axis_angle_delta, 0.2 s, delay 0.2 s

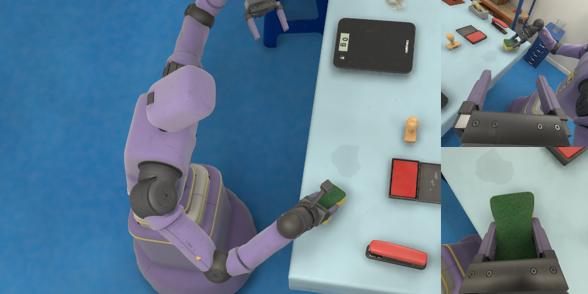R 470 -55 789, 37 63 -68, 87 -50 1, 48. L 293 299 1019, 47 -83 -31, -83 -53 17, 68. Camera 562 -723 2567, -20 40 -90, 98 18 -13

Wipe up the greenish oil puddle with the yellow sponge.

right position: -1.6 -2.5 -2.5; rotation: 0.12 -0.03 0.99 0.8; gripper: 5.1
left position: 0.0 0.0 0.0; rotation: 0.73 -0.38 0.56 0.1
